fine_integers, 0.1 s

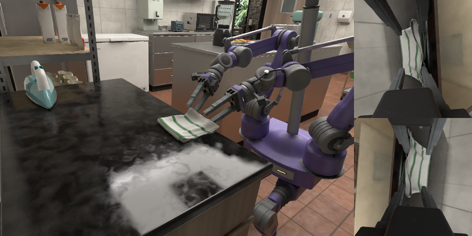R 422 -119 837, 79 26 -55, 57 0 82, 36. L 427 -28 837, 87 -17 -46, -47 0 -88, 36. Camera 918 451 1140, -55 -73 -42, -81 58 4
42238,-11929,83741,15808,18158,11146,3601,42669,-2789,83727,-15100,16820,-10940,3600

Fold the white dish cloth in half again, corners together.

42024,-11901,83474,15800,18152,11155,3327,42466,-2658,83511,-15091,16811,-10948,3200
